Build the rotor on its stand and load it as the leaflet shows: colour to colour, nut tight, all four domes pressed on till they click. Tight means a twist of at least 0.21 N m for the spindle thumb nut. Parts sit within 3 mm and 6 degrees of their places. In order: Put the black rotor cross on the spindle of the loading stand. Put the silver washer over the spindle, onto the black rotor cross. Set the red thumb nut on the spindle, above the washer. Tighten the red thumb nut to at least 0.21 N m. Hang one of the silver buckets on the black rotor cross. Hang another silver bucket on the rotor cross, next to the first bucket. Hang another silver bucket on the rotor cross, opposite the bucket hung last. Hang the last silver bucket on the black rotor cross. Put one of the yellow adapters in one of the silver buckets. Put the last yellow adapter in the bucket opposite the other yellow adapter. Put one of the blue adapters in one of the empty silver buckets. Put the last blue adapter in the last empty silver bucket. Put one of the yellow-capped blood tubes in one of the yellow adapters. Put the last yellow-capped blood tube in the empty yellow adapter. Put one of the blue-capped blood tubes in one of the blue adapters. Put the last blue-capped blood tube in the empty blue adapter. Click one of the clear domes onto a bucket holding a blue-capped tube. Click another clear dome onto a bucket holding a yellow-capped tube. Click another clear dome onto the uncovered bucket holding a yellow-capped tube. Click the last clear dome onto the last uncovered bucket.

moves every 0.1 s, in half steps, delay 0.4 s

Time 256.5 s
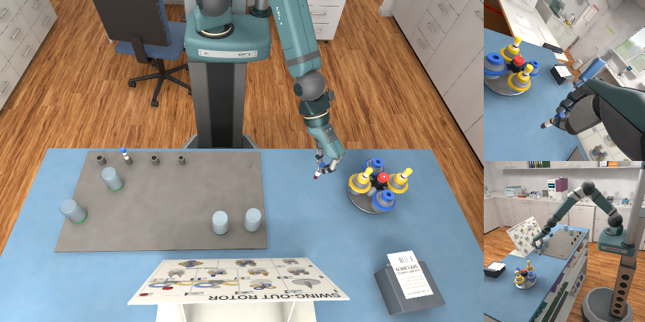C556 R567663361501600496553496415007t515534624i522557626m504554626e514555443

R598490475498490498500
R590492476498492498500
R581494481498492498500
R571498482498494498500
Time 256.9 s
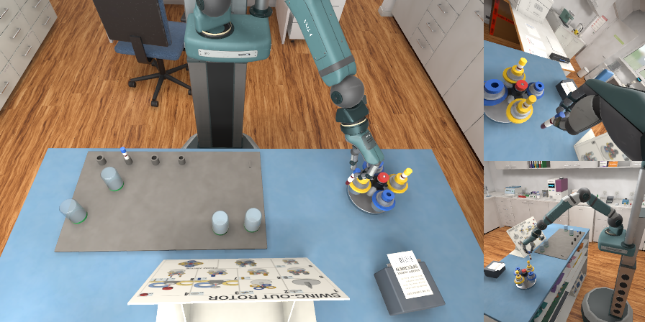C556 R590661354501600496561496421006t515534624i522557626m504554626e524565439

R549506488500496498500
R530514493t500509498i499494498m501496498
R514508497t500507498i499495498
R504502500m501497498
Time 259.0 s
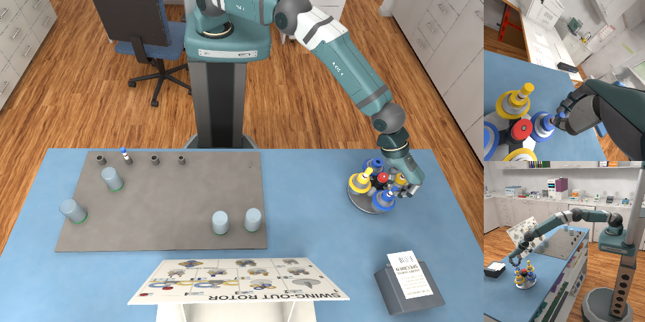C556 R617673347502600495568495426007t515534624i521557625m504554626e538595432

Rt500488500i500513500m500513500
Rt500493500i499510500m500513500
Rt500497500
Rt500501500i500501500
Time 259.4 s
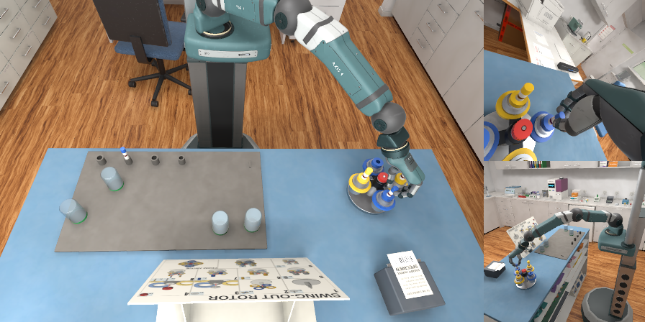C556 R617673347502600495568495426012t515531624i522559626m504556626e538595432

hold
R498494500
R488474501m500499500
R474454504500502500500
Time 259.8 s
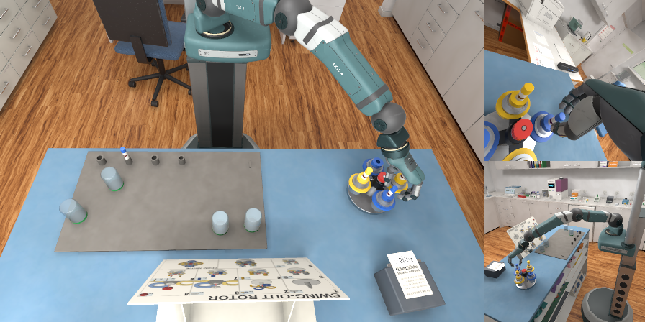C556 R617673347502600495568495426031t515524624i521570626m504570626e538595432

R453454508500504500500
R431468514500506500500
R415482518502508502500
R405492521502510502500
R397502519502512502500
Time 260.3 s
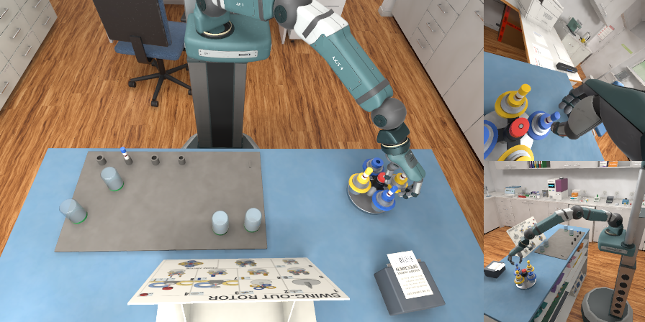C556 R615668348502600495567495426030t515524624i521569626m504569626e537589433

R393506520502512502500
R393508520502512502500
R393510520502514502500
R393510520502514500500
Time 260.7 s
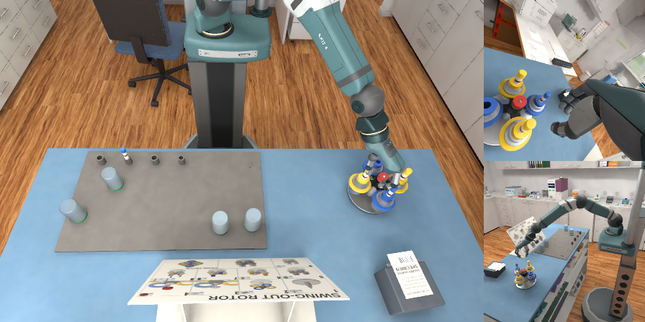C556 R598663351502600495563495422030t515524624i521569626m504569626e528572437

R393508520502514502500
R391508520502514502500
R391510518502516502500
R391510518502518500500
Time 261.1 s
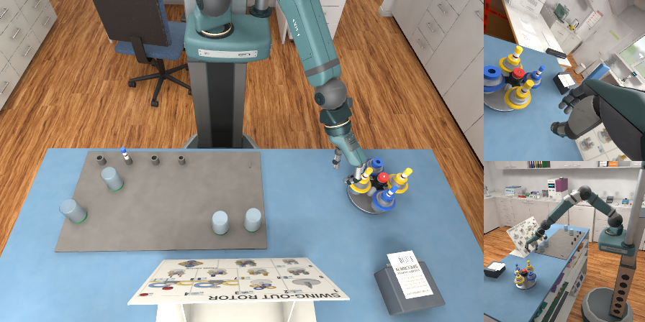C556 R575665356501600495555496416030t515524624i521569626m504569626e518560440

R391510520502518500500
R391508520502518502500
R391508520502518502500
R391510518500520502500
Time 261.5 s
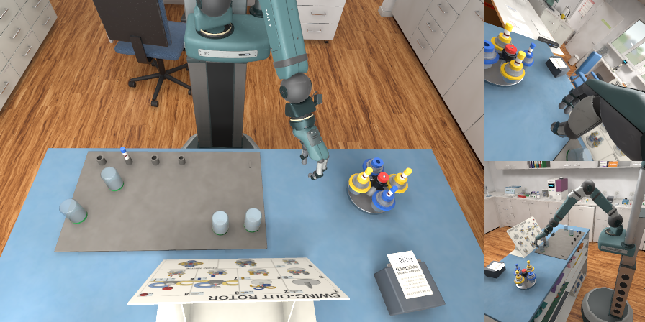C556 R552667361500600496545496411030t515524624i521569626m504569626e509553443

R389510518500522500500
R389510520502522500500
R389508520502522502500
R389510518502524502500
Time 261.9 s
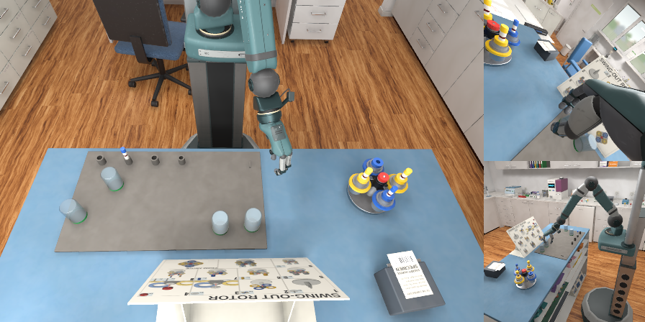C556 R530669366500600497532497405030t515524624i521569626m504569626e500548446

R389510518502524500500
R389508520500524500500
R390508522500526502500
R387510520502526502500
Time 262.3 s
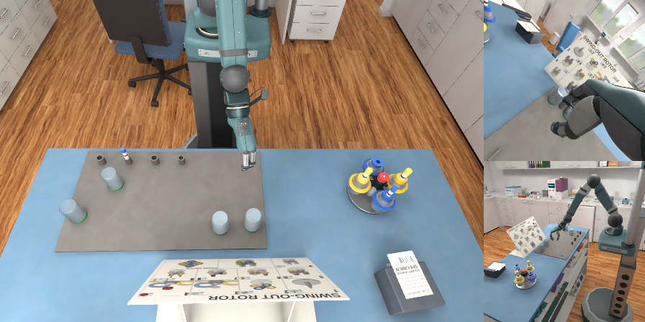C556 R507671371500600497516497401030t515524624i521569626m504569626e491545448

R387510520502526502500
R387510520500526500500
R387508520500528500500
R388508522502528500500
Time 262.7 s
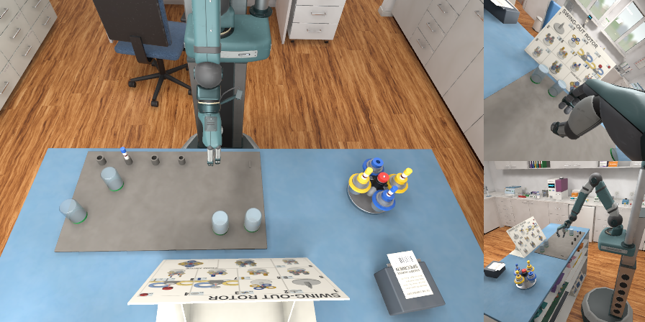C556 R484673376500600498497498400030t515524624i521569626m504569626e483544449

R388510522502526502500
R385510520500526502500
R386510522500526500500
R386510524500526500500
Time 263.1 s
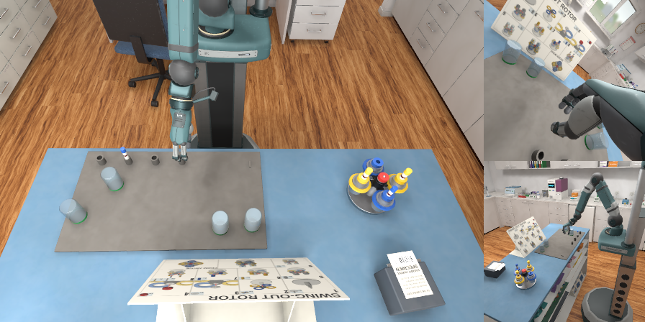C556 R462675381500600499477499403030t515524624i521569626m504569626e474544450

R388510522500526500500
R388510522502524500500
R396514521502522502500
R421522517500516502500
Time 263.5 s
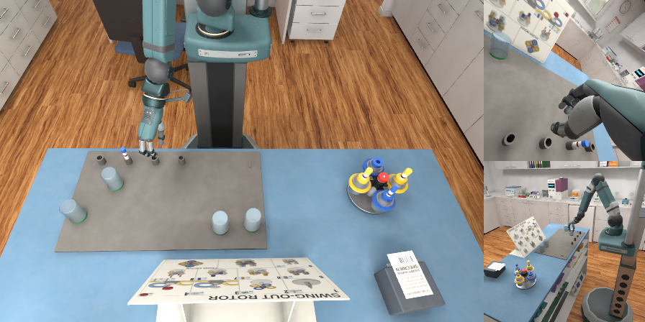C556 R439677385500600499458499409030t515524624i521569626m504569626e464546450

R451528510500510502500
R476520506
R490506503
hold
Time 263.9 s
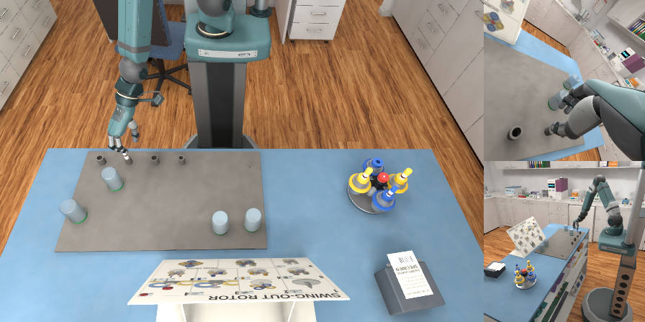C556 R417679390501600500443501418030t515524624i521569626m504569626e454549451

hold
R500514500
R500526500
R500530500
